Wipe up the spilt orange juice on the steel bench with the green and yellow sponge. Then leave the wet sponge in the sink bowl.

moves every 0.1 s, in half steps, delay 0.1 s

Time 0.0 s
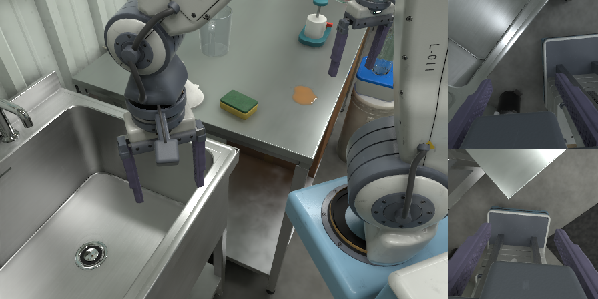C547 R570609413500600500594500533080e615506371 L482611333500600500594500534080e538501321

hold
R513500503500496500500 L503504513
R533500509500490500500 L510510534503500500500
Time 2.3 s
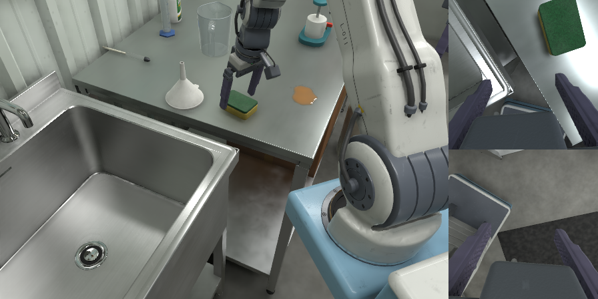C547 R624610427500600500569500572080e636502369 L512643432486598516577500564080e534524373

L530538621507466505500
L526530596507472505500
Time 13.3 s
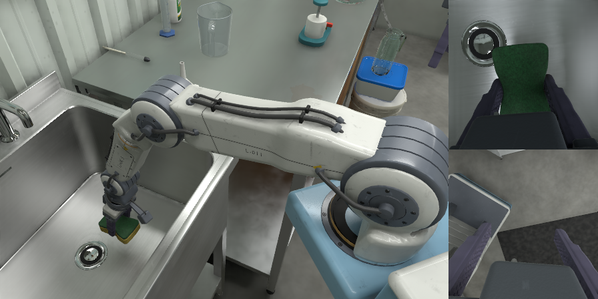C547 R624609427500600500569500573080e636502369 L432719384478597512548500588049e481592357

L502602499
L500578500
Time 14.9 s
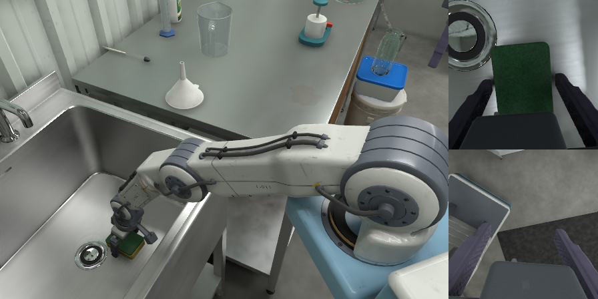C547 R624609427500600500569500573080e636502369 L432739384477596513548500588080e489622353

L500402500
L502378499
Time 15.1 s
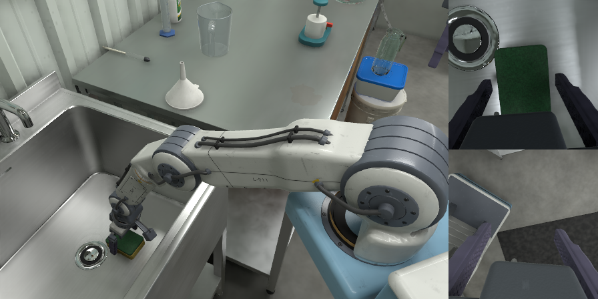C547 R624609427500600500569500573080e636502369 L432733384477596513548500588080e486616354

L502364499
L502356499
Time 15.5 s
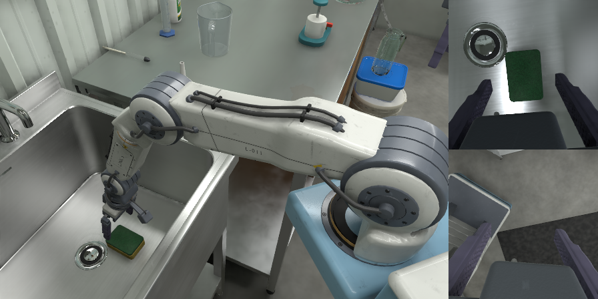C547 R624609427500600500569500573080e636502369 L432712384476596513548500588080e480591357

L502350499
L502352499
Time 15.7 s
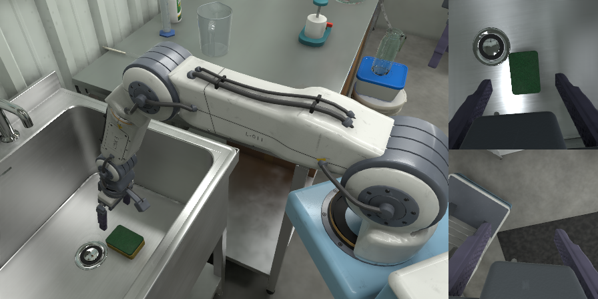C547 R624609427500600500569500573080e636502369 L432700384476596513548500588080e480579357

L502352499
L500354500
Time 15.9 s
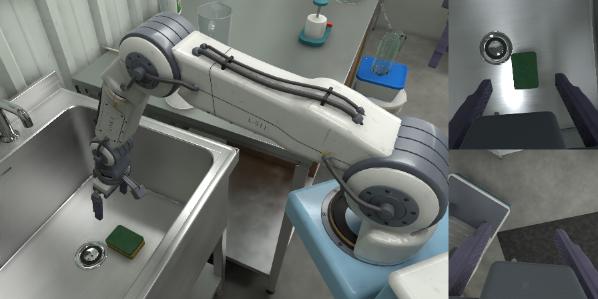C547 R624609427500600500569500573080e636502369 L432688384477596513548500588080e481567357

L500356500
L500370500
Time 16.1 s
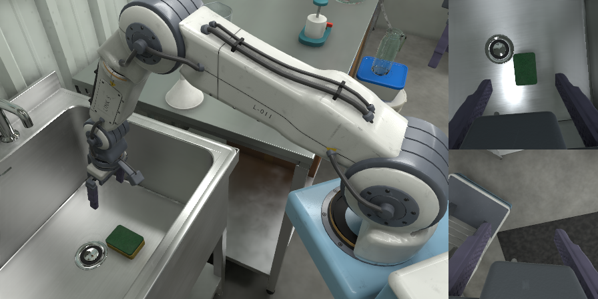C547 R624609427500600500569500573080e636502369 L432677384477596513548500588080e483557356

L500396500
L500430500
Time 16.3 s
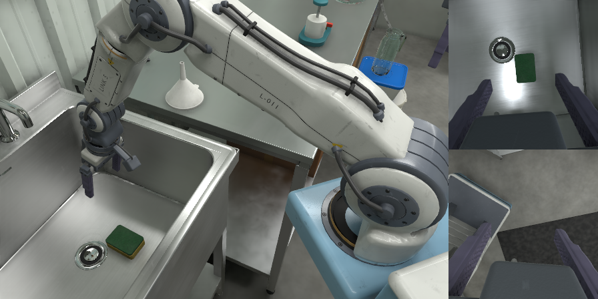C547 R624609427500600500569500573080e636502369 L432666384477596513548500588080e486549354

L500462500
hold
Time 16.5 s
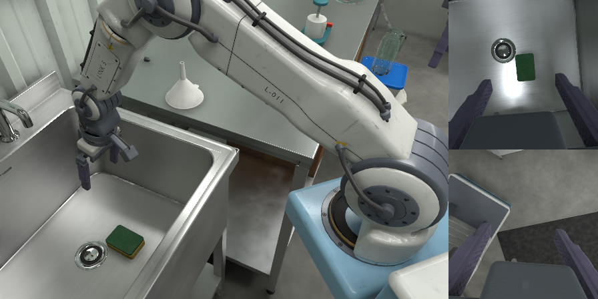C547 R624609427500600500569500573080e636502369 L432661384477596513548500588080e488544353

hold
hold
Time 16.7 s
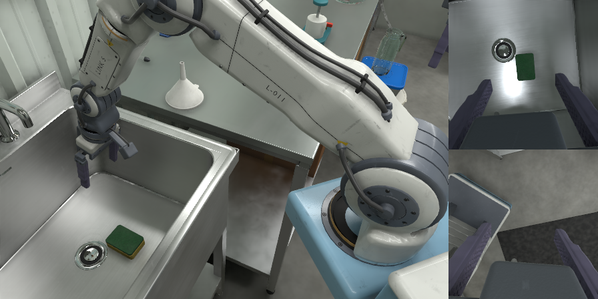C547 R624609427500600500569500573080e636502369 L432660384477597513548500588080e489542353

hold
hold
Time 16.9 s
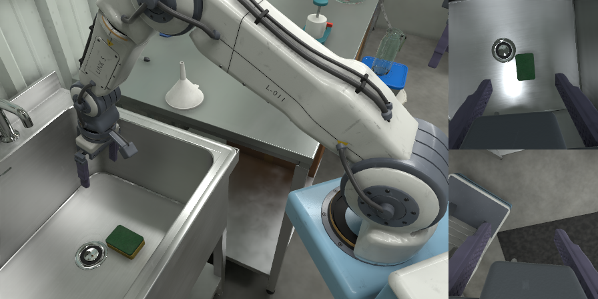C547 R624609427500600500569500573080e636502369 L432660384477597513548500588080e489542353

hold
hold
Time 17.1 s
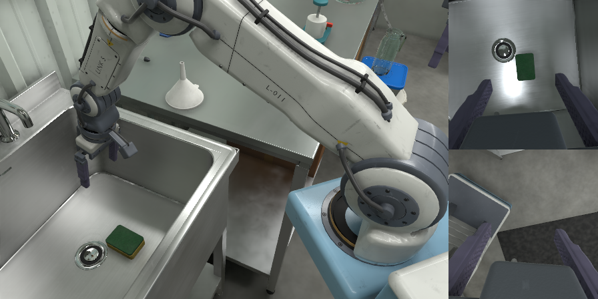C547 R624609427500600500569500573080e636502369 L432659384477597513548500588080e489542353

hold
hold
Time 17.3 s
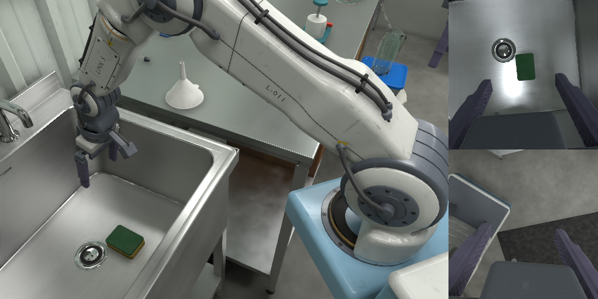C547 R624609427500600500569500573080e636502369 L432660384477597513548500588080e489542353

hold
hold
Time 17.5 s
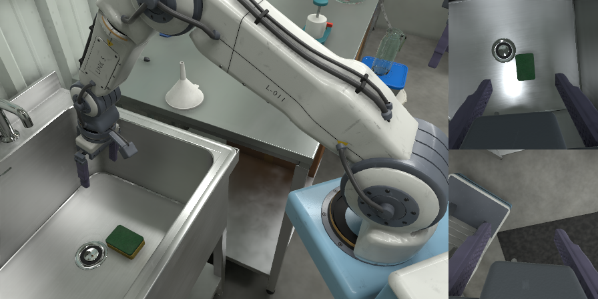C547 R624609427500600500569500573080e636502369 L432660384477597513548500588080e489542353

hold
hold
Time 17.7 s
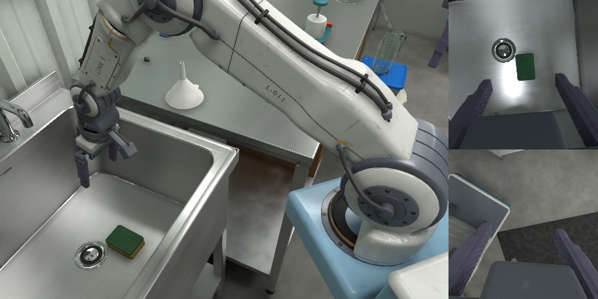C547 R624609427500600500569500573080e636502369 L432660384477597513548500588080e489542353

hold
hold
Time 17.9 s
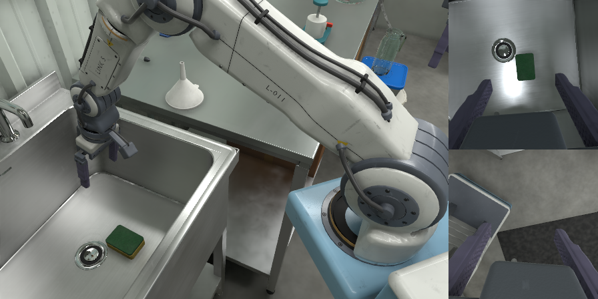C547 R624609427500600500569500573080e636502369 L432660384477597513548500588080e489542353

hold
hold
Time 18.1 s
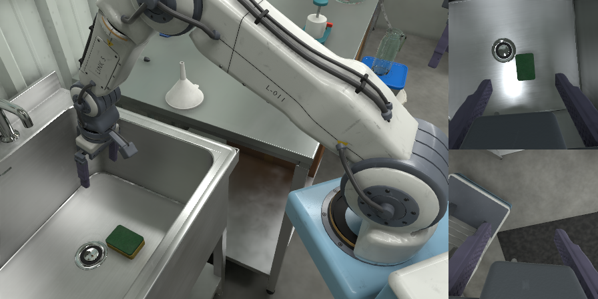C547 R624609427500600500569500573080e636502369 L432660384477597513548500588080e489542353

done
